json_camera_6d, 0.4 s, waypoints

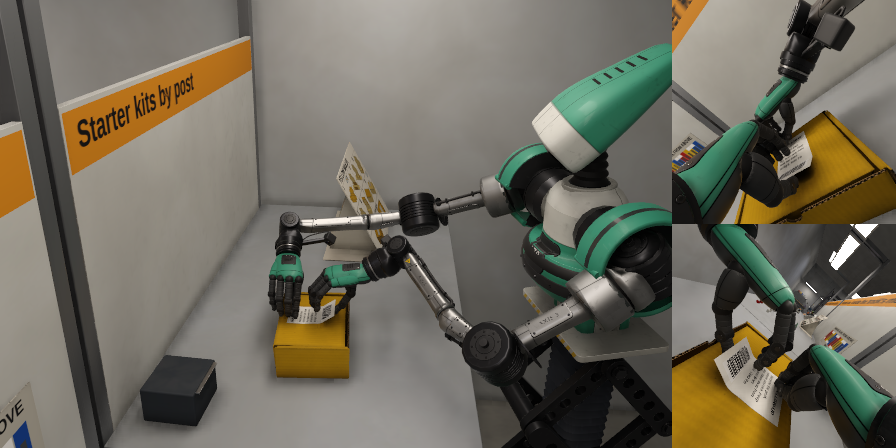R -99 203 1396, -2 100 -1, 6 0 -100, 0, tips 15 48 122, 21 54 127, 4 48 124, -12 51 122, -28 53 109. L -23 187 1396, -37 86 35, 93 35 14, 31, tips 15 -21 123, 21 -67 125, 4 -67 125, -12 -67 121, -28 -69 109. Base. Camera 809, 0 -92 -38
{"right": {"position": [-0.099, 0.203, 1.396], "rotation": [0.998, 0.023, 0.064, 0.064, -0.005, -0.998], "gripper": 0.000, "thumb": [0.015, 0.048, 0.122], "index": [0.021, 0.054, 0.127], "middle": [0.004, 0.048, 0.124], "ring": [-0.012, 0.051, 0.122], "little": [-0.028, 0.053, 0.109]}, "left": {"position": [-0.023, 0.187, 1.396], "rotation": [0.006, -0.377, 0.926, 0.927, 0.349, 0.136], "gripper": 0.031, "thumb": [0.015, -0.021, 0.123], "index": [0.021, -0.067, 0.125], "middle": [0.004, -0.067, 0.125], "ring": [-0.012, -0.067, 0.121], "little": [-0.028, -0.069, 0.109]}, "base": [0.000, 0.000, 0.000]}

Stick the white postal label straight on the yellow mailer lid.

{"right": {"position": [-0.099, 0.207, 1.400], "rotation": [0.998, 0.021, 0.060, 0.060, 0.001, -0.998], "gripper": 0.000, "thumb": [0.017, 0.059, 0.117], "index": [0.020, 0.036, 0.120], "middle": [0.004, 0.043, 0.122], "ring": [-0.012, 0.047, 0.122], "little": [-0.028, 0.049, 0.109]}, "left": {"position": [-0.022, 0.185, 1.397], "rotation": [0.011, -0.380, 0.925, 0.927, 0.350, 0.133], "gripper": 0.028, "thumb": [0.015, -0.026, 0.124], "index": [0.021, -0.067, 0.125], "middle": [0.004, -0.067, 0.125], "ring": [-0.012, -0.067, 0.121], "little": [-0.028, -0.070, 0.109]}, "base": [0.000, 0.000, 0.000]}
